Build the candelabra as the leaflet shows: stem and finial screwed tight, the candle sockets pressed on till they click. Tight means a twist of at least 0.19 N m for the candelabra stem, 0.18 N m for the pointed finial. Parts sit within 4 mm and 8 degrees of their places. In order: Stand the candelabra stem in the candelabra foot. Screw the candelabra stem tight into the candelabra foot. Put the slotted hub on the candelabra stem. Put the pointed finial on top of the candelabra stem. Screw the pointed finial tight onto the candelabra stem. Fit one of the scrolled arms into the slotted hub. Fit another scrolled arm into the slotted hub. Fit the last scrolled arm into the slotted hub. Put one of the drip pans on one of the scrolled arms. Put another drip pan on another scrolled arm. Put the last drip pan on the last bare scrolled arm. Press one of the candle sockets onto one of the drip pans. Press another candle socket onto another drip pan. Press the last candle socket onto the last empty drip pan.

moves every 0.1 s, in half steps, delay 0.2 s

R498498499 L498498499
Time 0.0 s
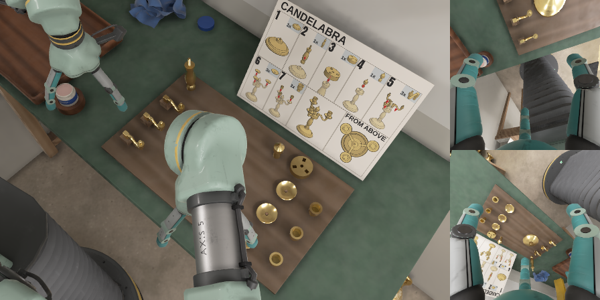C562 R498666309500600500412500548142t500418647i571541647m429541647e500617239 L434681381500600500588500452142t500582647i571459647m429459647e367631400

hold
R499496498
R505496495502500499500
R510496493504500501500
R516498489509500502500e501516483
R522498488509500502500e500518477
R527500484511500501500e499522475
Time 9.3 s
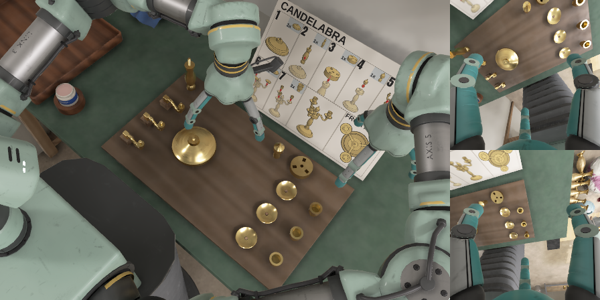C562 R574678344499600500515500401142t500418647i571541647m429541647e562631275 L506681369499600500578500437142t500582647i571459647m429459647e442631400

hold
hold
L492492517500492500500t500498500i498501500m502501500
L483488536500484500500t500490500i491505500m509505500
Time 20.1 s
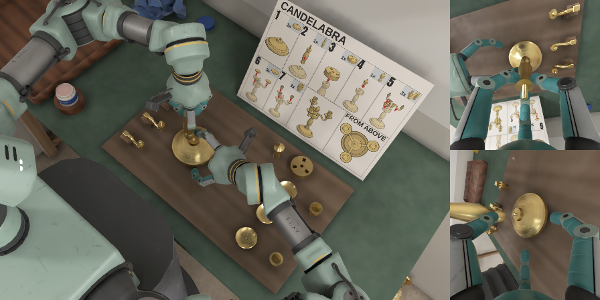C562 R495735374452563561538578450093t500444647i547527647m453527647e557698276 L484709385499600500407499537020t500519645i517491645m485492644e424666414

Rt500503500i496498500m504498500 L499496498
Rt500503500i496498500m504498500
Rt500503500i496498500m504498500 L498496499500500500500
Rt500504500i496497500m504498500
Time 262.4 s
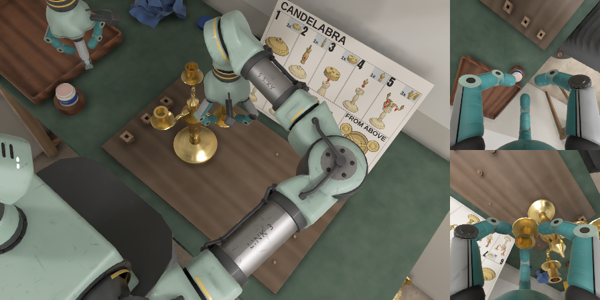C562 R505697378500600500410500543046t500469633i527516633m473515632e544648320 L426685407500600500543500410035t500525632i522488632m478488632e355630409

hold
hold
hold
Rt500507500i493496500m507496500
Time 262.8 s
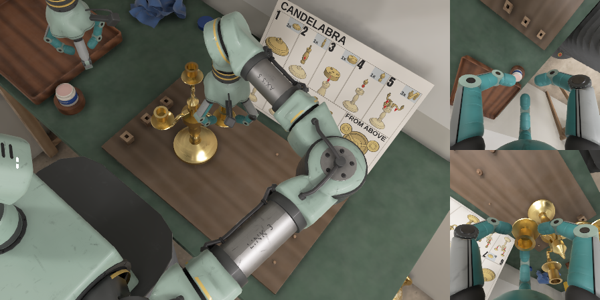C562 R505697378500600500410500543046t500469633i527516633m473515632e544648320 L426685407500600500543500410035t500525632i522488632m478488632e355630409

Rt500511500i490494500m510494500
Rt500511500i489494500m510494500
Rt500511500i490494500m510494500
Rt500499499i498499499m502500499
Rt500500497i495497495m505498496
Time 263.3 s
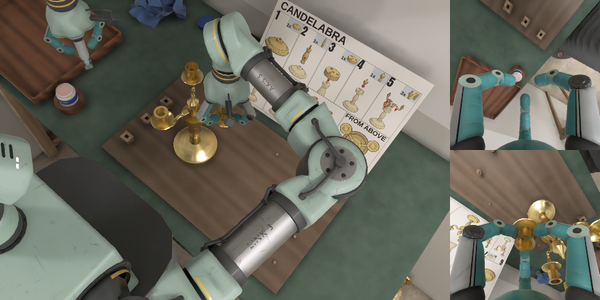C562 R505697378500600500410500543025t500480633i518510633m482510633e544648321 L426685407500600500543500410035t500525632i522488632m478488632e355630409

Rt500505494i490494491m510495491
Rt500508495i488493491m512493491
hold
Rt500506497m511494493
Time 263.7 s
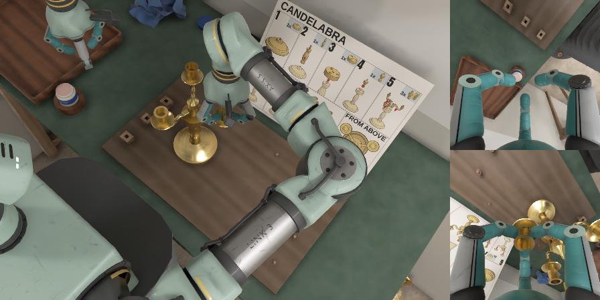C562 R504698378500600500410500543022t500480631i517509632m483509631e544648321 L425685407500600500543500410035t500525632i522488632m478488632e355630409

hold
hold
R499492498496500495500
R498490499495500489500
R496490499494500485500
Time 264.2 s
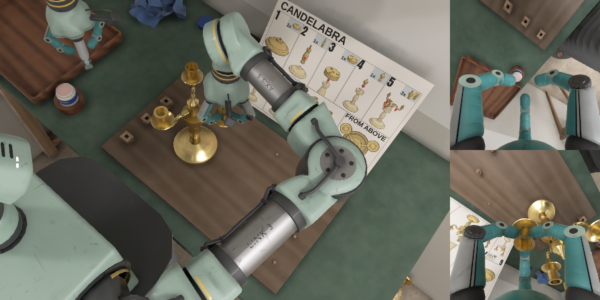C562 R505698378501600499410501543022t500481631i516509631m483509631e544648321 L426685407500600500543500410035t500525632i522488632m478488632e355630409

R496492499494500485500
R497496497495500489500
R496498495496500493500
R501500496
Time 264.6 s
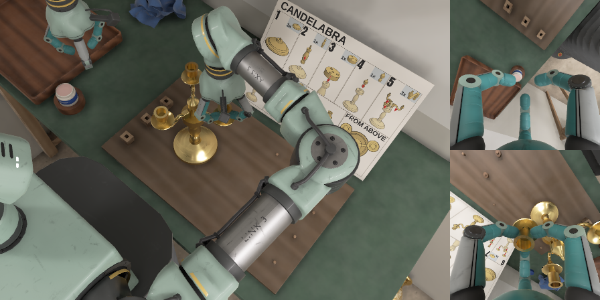C562 R504697378509599495410510543022t500481631i516509631m483509631e540644324 L425685407500600500543500410035t500525632i522488632m478488632e355630409

R501500498499500498500
R499500498
R499500496
R499500496
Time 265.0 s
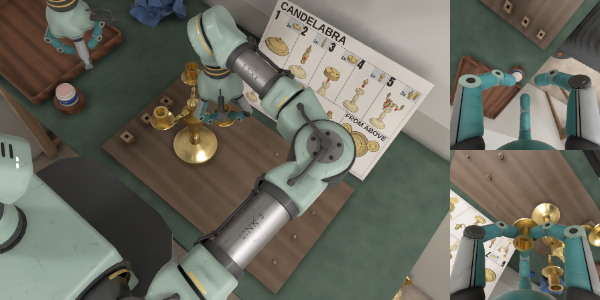C562 R504697378511599495410512543022t500481631i516509631m483509631e540643325 L426685407500600500543500410035t500525632i522488632m478488632e355630409

R501500496501500502500
R503500495503500503500
R503500495504500507500
R503500495505500509500
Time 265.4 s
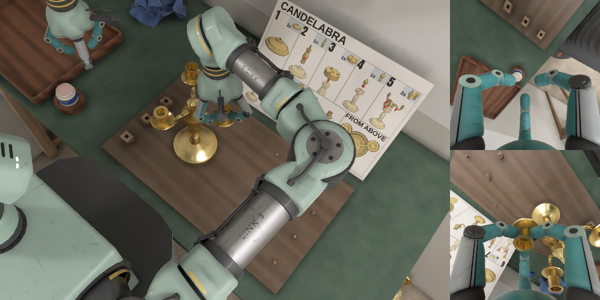C562 R504698378510599495410511543022t500481631i516509631m483509631e540644324 L426685407500600500543500410035t500525632i522488632m478488632e355630409

R503500495505500509500
R503500495504500507500
hold
R501498496501500504500
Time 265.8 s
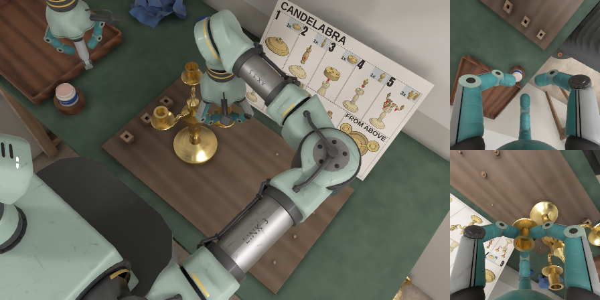C562 R504698378505600498410505543022t500481631i516509631m483509631e542646322 L426685407500600500543500410035t500525632i522488632m478488632e355630409

Rt500506496i489495494m512495493
hold
hold
hold
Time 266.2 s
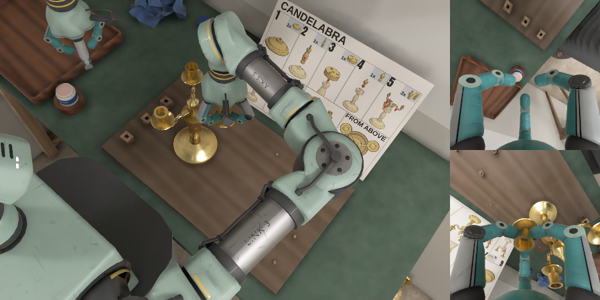C562 R504698378503600498410504543022t500481631i516510631m483509631e543647322 L426685407500600500543500410035t500525632i522488632m478488632e355630409

R497494497499500496500
R496490499496500493500
R494490500495500489500
R496490501495500489500
R497494497497500490500
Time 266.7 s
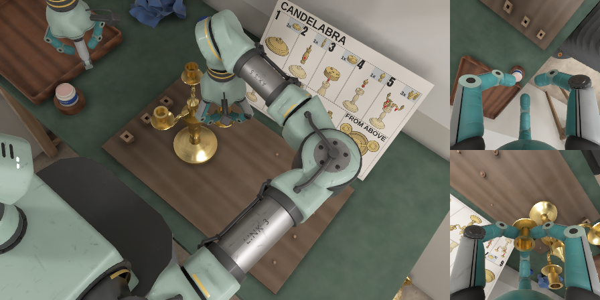C562 R504698378507600496410508543022t500481631i516510632m483509631e541645323 L426685407500600500543500410035t500525632i522488632m478488632e355630409

R498496494
hold
R501498498499500498500
R501498498
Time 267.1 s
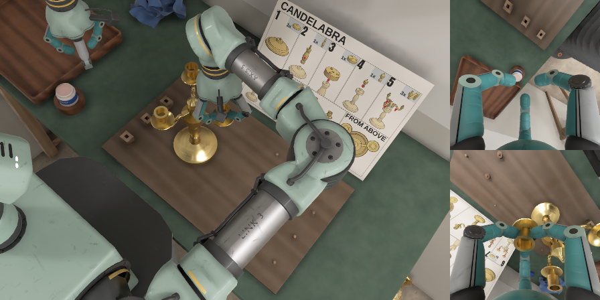C562 R503697378511599495410512543022t500481631i516510632m483509631e540643325 L426685407500600500543500410035t500525632i522488632m478488632e355630409

R501500496
R501500496
R501500496501500502500
R501500498501500504500
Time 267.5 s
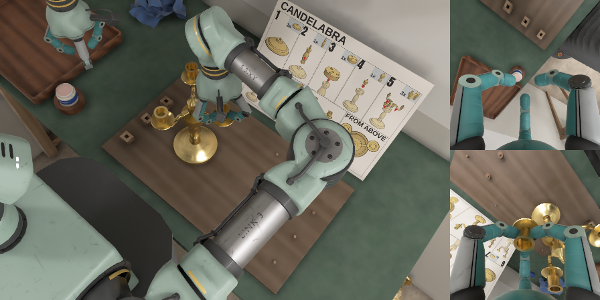C562 R504698378511599495410513543022t500481631i516510632m483509631e539643325 L426685407500600500543500410035t500525632i522488632m478488632e355630409

R501500496502500506500
R501500496504500507500
R503498495504500507500
R503498495504500507500
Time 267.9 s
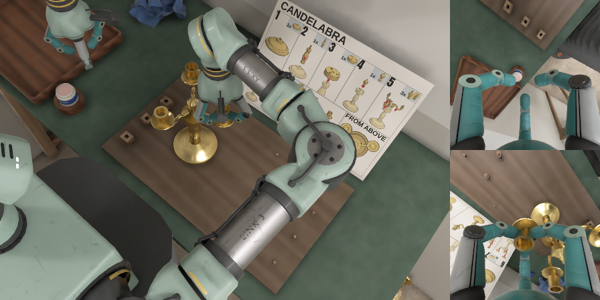C562 R504698378508600496410509543022t500481631i516510631m483509631e541645324 L426685407500600500543500410035t500525632i522488632m478488632e355630409

R503498495504500505500
hold
R501496496501500502500i490493493m512496493
hold
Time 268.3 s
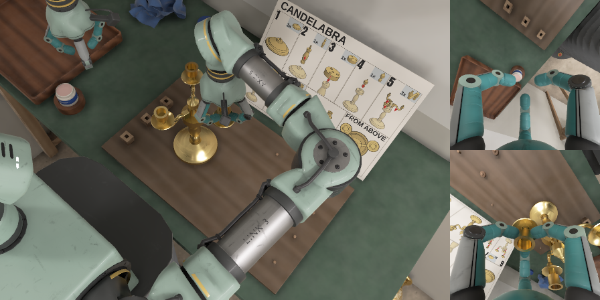C562 R504698378505600498410506543022t500481631i516510632m483509631e542646322 L426685407500600500543500410035t500525632i522488632m478488632e355630409

hold
Rt500504498i492495495m509497495
Rt500501499i497498498m503499498
Rt500499500i500501500m499500500
Rt500498500i501501500m498501500
Rt500497500i502502500m497501500
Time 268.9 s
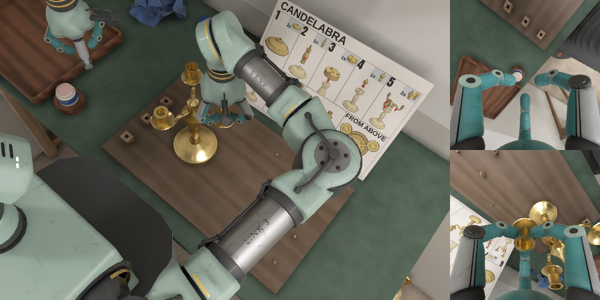C562 R504698378505600498410505543024t500480631i517510632m483510632e542646322 L426685407500600500543500410035t500525632i522488632m478488632e355630409

Rt500496500i503502500m497502500
Rt500491501i509505500m492505500
hold
Rt500495501
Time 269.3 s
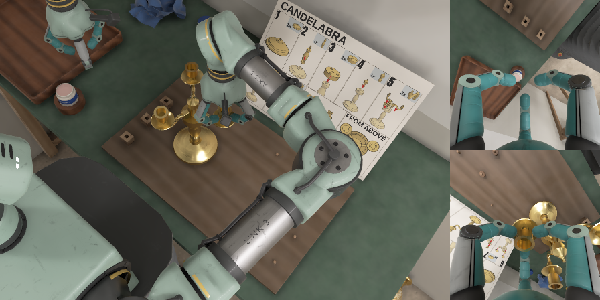C562 R504698378505600497410505543034t500475631i521512632m478512632e542646322 L426685407500600500543500410035t500525632i522488632m478488632e355630409

Rt500498501m498502501
hold
hold
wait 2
R499494498
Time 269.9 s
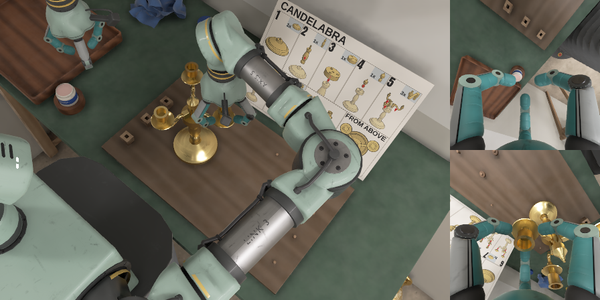C562 R504698378505600497410505543046t500469633i527516632m473516633e542646322 L426685407500600500543500410035t500525632i522488632m478488632e355630409

R499480498
R497460497
R493442496
R484434496501500502500
R455440496503502503500
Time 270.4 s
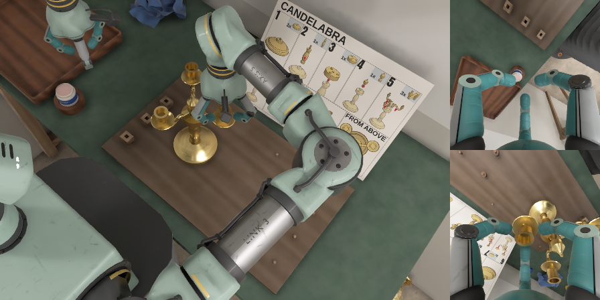C562 R504693378505600497410505543046t500469633i527516632m473516633e542643322 L426685407500600500543500410035t500525632i522488632m478488632e355630409

R419452493
R388470492503502503500
R371484492501502504500
R375500489502502506500e441526556
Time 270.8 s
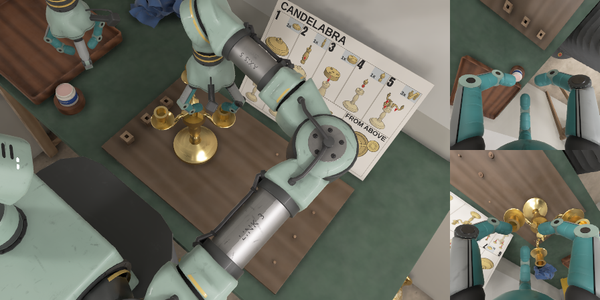C562 R489684378503600499410503544046t500469633i527516632m473516633e536638326 L426685407500600500543500410035t500525632i522488632m478488632e355630409

R391514489
R425522490501502504500
R454524492
R479518493
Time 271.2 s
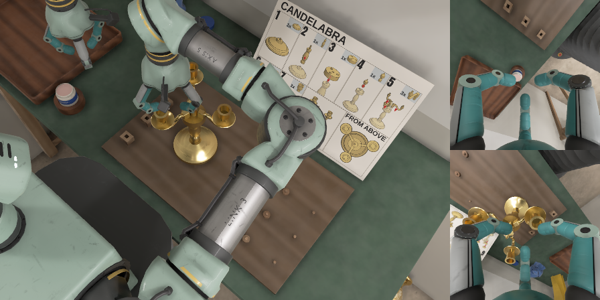C562 R472687377501600499411501545046t500469633i527516632m473516633e527642335 L425685407500600500543500410035t500525632i522488632m478488632e356630409

R490510494
R496502495
hold
hold
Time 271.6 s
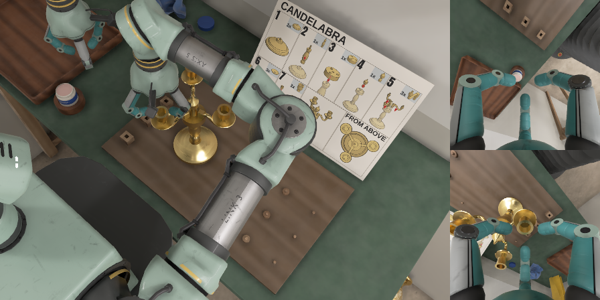C562 R470689376500600499411501546046t500469633i527516632m473516633e526644336 L426685407500600500543500410035t500525632i522488632m478488632e356630409

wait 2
R513484486
R530470473
R554466450
R574472430500498500500
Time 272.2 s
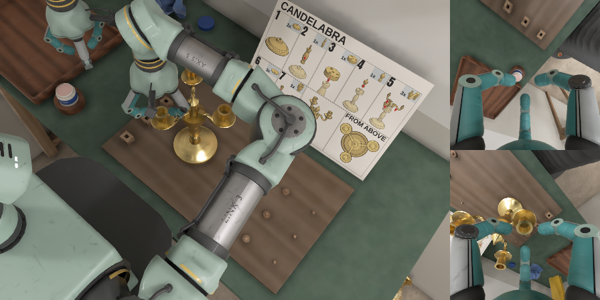C562 R472687375500600499411500546046t500469633i527516632m473516633e527643335 L425685407500600500543500410035t500525632i522488632m478488632e356630409

R592482414500496500500
R605488406500494500500
R609494401500494500500
R610496397500494500500
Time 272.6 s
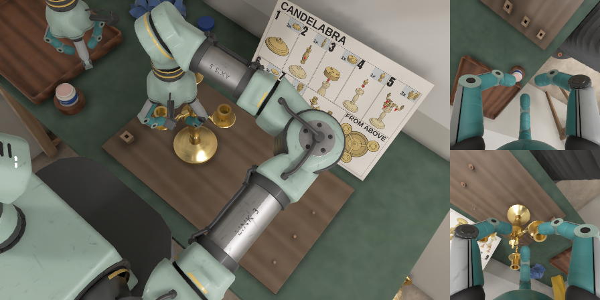C562 R484684364500600500410500544046t500469633i527516632m473516633e542641322 L426685407500600500543500410035t500525632i522488632m478488632e356630409

R612498396
R614500395498496499500
R614502395498496499500
R614504395498494499500
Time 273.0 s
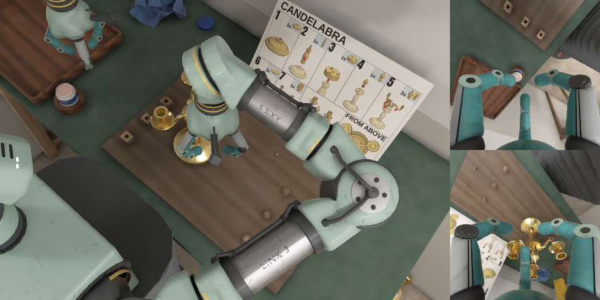C562 R506683345500600500409500541046t500469633i527516632m473516633e557642300 L426685407500600500543500410035t500525632i522488632m478488632e355630409

R612504396
R609502399500496500500
R599500408
R586500420500496500500
